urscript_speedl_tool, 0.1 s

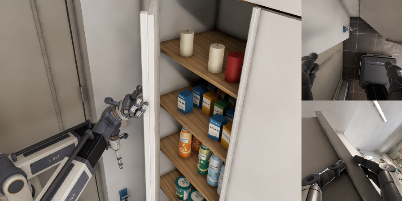R -31 498 786, 53 -67 -51, -20 49 -85, 20, tips 0 -21 145, 12 10 144, -12 21 147. L -208 1087 1136, -5 99 10, 51 11 -85, 126, tips 0 75 146, 12 -75 146, -12 -74 146. Camera 2000, -1 54 84, 100 1 0

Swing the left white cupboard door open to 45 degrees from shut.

speedl(in_tool([0.138, 0.016, -0.103, -0.19, 0.17, -0.24]), a=5) # right
rq_move(244) # right
set_thumb([0.000, -0.011, 0.006]) # right
set_index([0.000, 0.000, 0.000]) # right
set_middle([0.000, 0.000, 0.000]) # right
speedl(in_tool([0.000, 0.000, 0.000, 0.00, 0.00, 0.00]), a=5) # left
rq_move(0) # left
set_thumb([0.000, 0.000, 0.000]) # left
set_index([0.000, 0.000, 0.000]) # left
set_middle([0.000, 0.000, 0.000]) # left
